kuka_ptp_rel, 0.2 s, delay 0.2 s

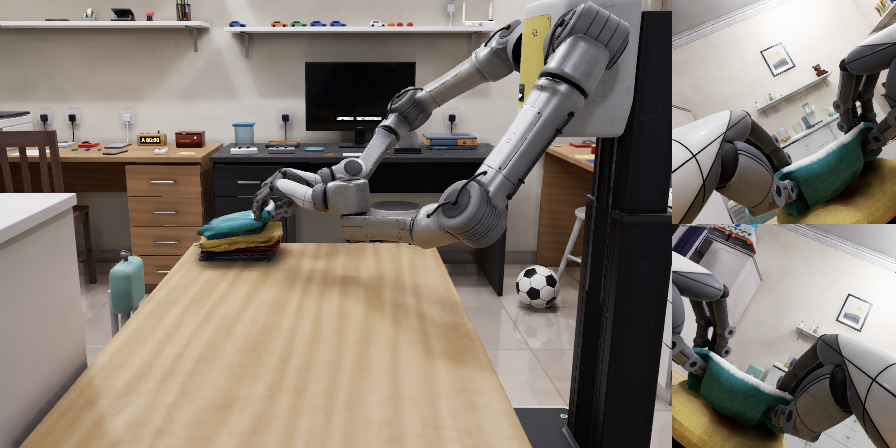R joints 48 47 -86 83 -55 -44 142, 728 -142 872, 66 27 -70, 70 9 71, 4, tips 17 42 133, 24 62 135, 6 62 136, -12 57 132. L joints 31 15 -54 74 -56 -36 103, 729 -33 872, 67 -26 -70, -70 8 -71, 3, tips 17 -43 134, 24 -62 135, 6 -62 136, -11 -57 132. Torso joints 774. Base. Camera 529 1496 1222, 2 -97 -24, -100 -2 0

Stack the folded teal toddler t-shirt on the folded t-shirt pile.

R: PTP_REL {A1 -0.19, A2 0.03, A3 0.03, A4 -0.02, A5 -0.26, A6 -0.04, A7 0.14}
R: GRIP(0.0)
L: PTP_REL {A1 -0.24, A2 0.02, A3 -0.01, A4 0.06, A5 -0.33, A6 0.01, A7 0.19}
L: GRIP(0.0)
